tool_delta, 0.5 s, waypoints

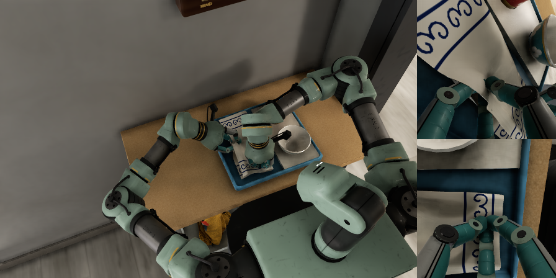R 123 964 527, 14 99 5, -17 8 -98, 0, tips 0 -6 148, 5 3 149, -5 3 149. L 44 964 612, 73 67 16, 65 -75 14, 0, tips 0 7 148, 6 -6 149, -6 -6 149. Base. Camera 1006, -4 84 54, 100 5 0

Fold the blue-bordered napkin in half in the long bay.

R509494509499499500517t500515491i478487484m523487484 L500500500500500500514t500482490i479514485m519514486 B500500500
